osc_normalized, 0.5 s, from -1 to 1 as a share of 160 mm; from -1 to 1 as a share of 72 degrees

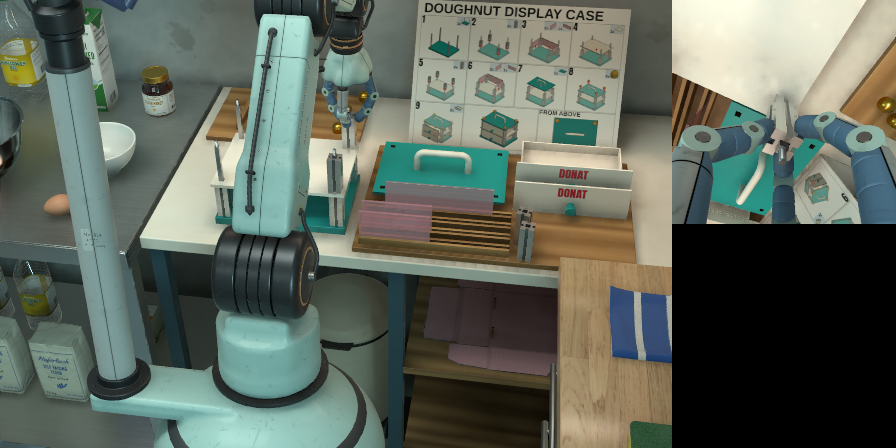R 555 -18 156, 3 1 -100, 100 -4 3, 20, tips 0 -15 144, 16 9 145, -17 9 145. Base. Camera -945 -283 1088, 77 15 -61, 17 -99 -3

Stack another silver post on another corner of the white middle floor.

[0.000, 0.005, -0.001, 0.000, 0.000, 0.000, 0.56, 0.006, -0.070, 0.017, 0.208, 0.053, 0.096, -0.213, 0.057, 0.103, 0.000, 0.000, 0.000]
